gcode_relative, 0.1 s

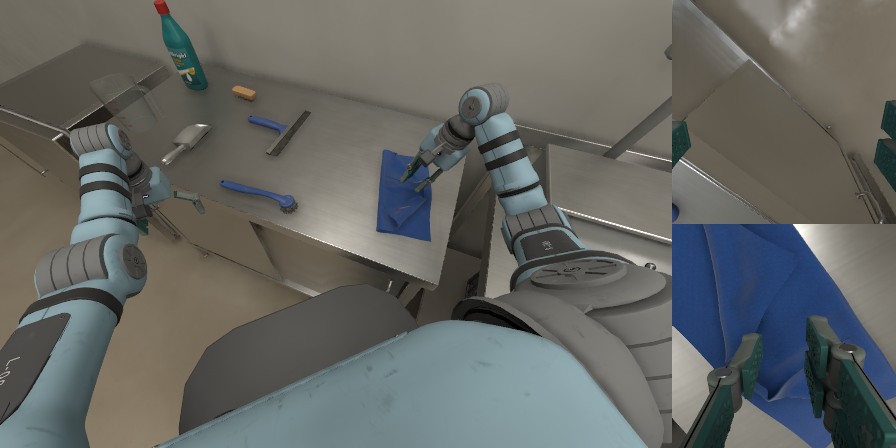R 418 -378 82, 19 19 -96, 92 30 24, 30. L 552 212 46, 0 0 -100, 0 100 0, 120. Camera 84 -26 571, 50 -20 -85, -37 -93 0

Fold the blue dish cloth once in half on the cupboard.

T1 G91 G1 X0.6 Y10.5 Z0.2 A0.9 B0.7 C-5.1 S30.3
